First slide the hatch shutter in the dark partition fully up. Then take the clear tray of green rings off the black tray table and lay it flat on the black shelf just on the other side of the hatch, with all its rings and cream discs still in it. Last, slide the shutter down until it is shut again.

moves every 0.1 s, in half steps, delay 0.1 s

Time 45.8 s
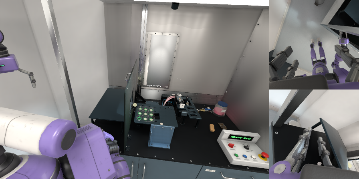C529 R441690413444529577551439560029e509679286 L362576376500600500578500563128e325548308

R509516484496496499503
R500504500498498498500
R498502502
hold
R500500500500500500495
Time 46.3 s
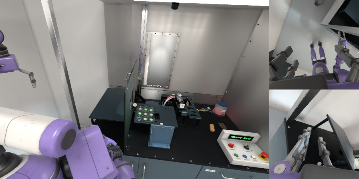C529 R443693410442532575549441564032e512677286 L362576376500600500578500563128e325548308

hold
hold
R526520468493498497504
R556538435485496495500e569426457
R576538423482494493500e585402456
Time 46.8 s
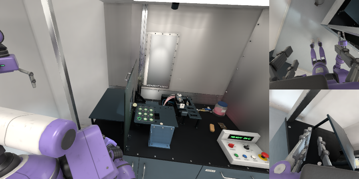C529 R445695407443535574549442565026e514675284 L362576376500600500578500563128e325548308

R581530428482494492500e588392470
R586522433481494488500
R591512436483492485496
R594502444482490483500e584354513
R600496451479488480500e568356525
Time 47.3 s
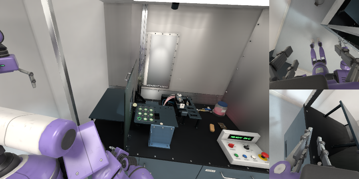C529 R468702387443552564540449577022e538643276 L362576376500600500578500563128e325548308

R603486464479486478500
R603476483481484475500e531398520
R596466509483482475500e513452514
R587456533484480473503e511488524
R569452559486482474500e516514550
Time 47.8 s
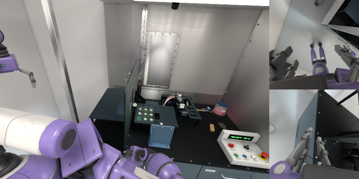C529 R498695381450576542515460590022e551612283 L362576376500600500578500563128e325548308

R553452579489484476500e519534574
R540452594493486477497e522526594
R533456599495490477500e523496610
R527462603497496478500
R526464605500500482500
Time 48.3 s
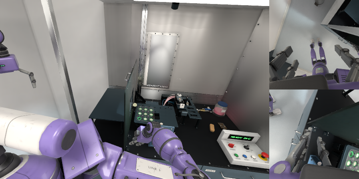C529 R510684401462588530496466594025e556615302 L362576376500600500578500563128e325548309

R526470607503504483506
R528472606505508483500
R530474606507510484500
R534476605509512486500
R540476604511516485500e486478572
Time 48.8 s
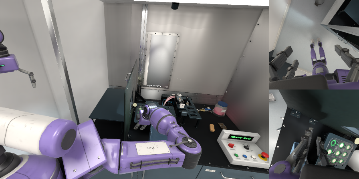C529 R518675432478592533494465594020e556609334 L362576376500600500578500563128e325548308

R542474604511518485500
R544474601511518485500
R543474599513518485500
R538474596514518487500
R533480589514518489500
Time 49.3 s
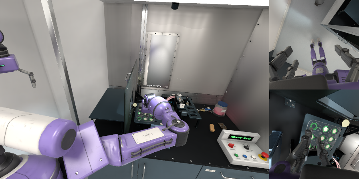C529 R529668460496590543504457590020e550603353 L362576376500600500578500563128e325548308

R526498566512514491500
R519514541509508492500e486492523
R512514518505504495500
R505506505
hold
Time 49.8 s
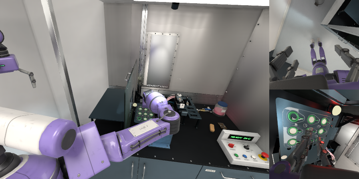C529 R534668473505587549508451587020e546602360 L362576376500600500578500563128e325548308

hold
hold
hold
R500502500
hold
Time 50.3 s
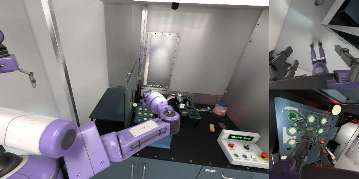C529 R534668473505587550508450586020e546602360 L362576376500600500578500563128e325548308

hold
hold
R499524496
R500546490
R500550488
R500540488
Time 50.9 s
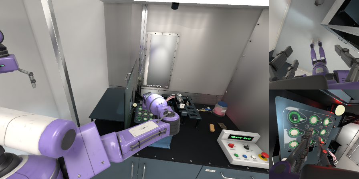C529 R534673472505587549508450586020e546603360 L362576376500600500578500563128e325548308

R499530486
R499520484
R496512478
R494510471
R493510465
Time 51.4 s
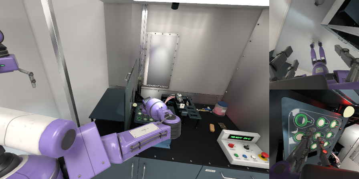C529 R533680467505586550508450586019e548606356 L362576376500600500578500563128e325548308

R491506465
R491504467e511494475
R492504469e510492478
R492502471
R494502473
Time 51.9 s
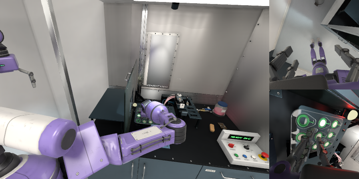C529 R531681459505586550508450586019e551605350 L362576376500600500578500563128e325547308

R496494482
R498486490500500500500
R499472484504500501500
R496464472510502500505
R489474457520504498500
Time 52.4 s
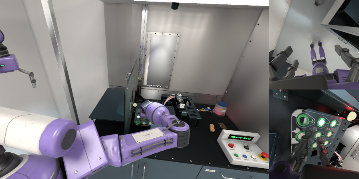C529 R530677453505585552509448585020e554604342 L362576376500600500578500563128e325548308

R481492447528508496504
R474506444530510496500
R469514449528512496506
R469514457524512497500
R475512466520510496500
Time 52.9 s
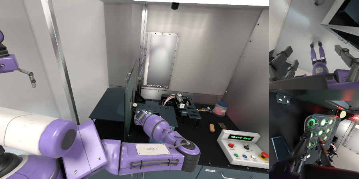C529 R524676439514570570513428568024e556620322 L362576376500600500578500563128e325548308

R486508480512504498500
hold
hold
hold
hold
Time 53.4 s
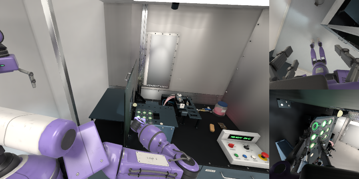C529 R521678436517564575514423563026e555626319 L362576376500600500578500563128e325548308

hold
hold
hold
R500498500
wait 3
R499506494512500498506
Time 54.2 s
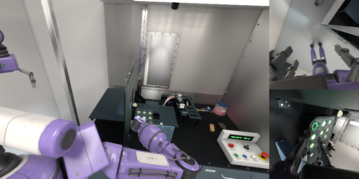C529 R521677435517564575514423563026e555625319 L362576376500600500578500563128e325548308

R500512488523500495500
R499516484531500493500
R496518482535500493508
R496520482537500492500
R497520486539498492500
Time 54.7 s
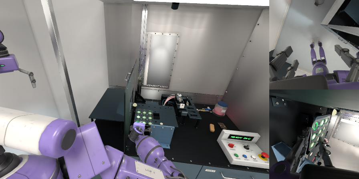C529 R520681432520543588509410542034e544649301 L362576376500600500578500563128e325548308

R500522492539498492500
R499522496537500492500
R500520502533500493500
R500520510529500494500
R506516527522500496500
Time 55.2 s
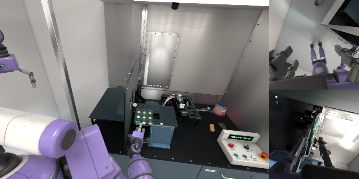C529 R520685431521512597503401512034e520672288 L362576376500600500578500563128e325548308

R509508545514502497500
R512502549508502498500
R510500539
R506498521
hold
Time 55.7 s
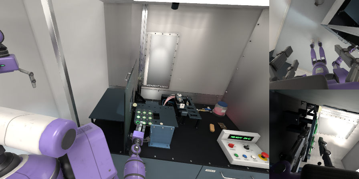C529 R522688441521500598500400500034e504685297 L362576376500600500578500563128e325548308

hold
R500500500500500500473
R500500500
hold
hold
hold
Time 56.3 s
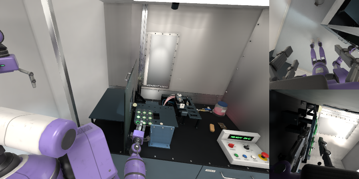C529 R523688442522500598500400500034e505685297 L362576376500600500578500563128e325548308

hold
hold
hold
hold
R500500500500500500496
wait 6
R502482500
R502464500500498500500
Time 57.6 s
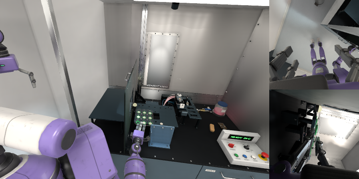C529 R523688442522500598500400500010e505685297 L362576376500600500578500563128e325548308

R504448497500494500500
R505438493502488500500
R508424490502482500500
R512416489502478500500
R514418489500472500500
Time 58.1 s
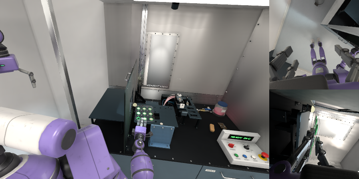C529 R524671440512500599500400500010e528667295 L362576376500600500578500563128e325548308

R516424489500468500500
R515438493502470500500
R514456499502476500500
R511478502502488500500
R504494501502496500500
